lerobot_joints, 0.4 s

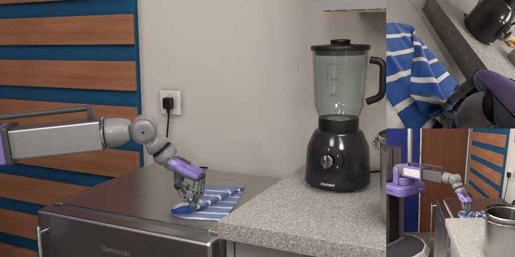R joints 15 95 210 2 -58 -3, 826 -190 881, 0 1 -100, 97 -23 0, 0, tips 17 42 122, 23 57 121, 7 52 124, -8 28 65, -17 31 57. Torso joints 522. Camera 486 -1565 1332, 24 95 -18, 97 -25 -2
{"j1.pos": 15.4, "j2.pos": 94.9, "j3.pos": 209.9, "j4.pos": 2.4, "j5.pos": -57.8, "j6.pos": -2.7, "grip.pos": 0, "thumb_x.pos": 16.8, "thumb_y.pos": 42.4, "thumb_z.pos": 122.0, "index_x.pos": 23.0, "index_y.pos": 56.6, "index_z.pos": 121.1, "middle_x.pos": 6.6, "middle_y.pos": 51.8, "middle_z.pos": 124.5, "ring_x.pos": -7.9, "ring_y.pos": 28.3, "ring_z.pos": 64.5, "little_x.pos": -16.9, "little_y.pos": 30.6, "little_z.pos": 56.5, "t1.pos": 522.4}

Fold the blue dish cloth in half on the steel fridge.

{"j1.pos": 13.4, "j2.pos": 94.9, "j3.pos": 210.8, "j4.pos": -8.5, "j5.pos": -58.6, "j6.pos": 14.9, "grip.pos": 0, "thumb_x.pos": 17.3, "thumb_y.pos": 60.6, "thumb_z.pos": 112.9, "index_x.pos": 22.7, "index_y.pos": 54.7, "index_z.pos": 120.1, "middle_x.pos": 4.4, "middle_y.pos": 38.1, "middle_z.pos": 117.3, "ring_x.pos": -8.1, "ring_y.pos": 28.4, "ring_z.pos": 62.9, "little_x.pos": -16.4, "little_y.pos": 30.6, "little_z.pos": 57.2, "t1.pos": 522.4}
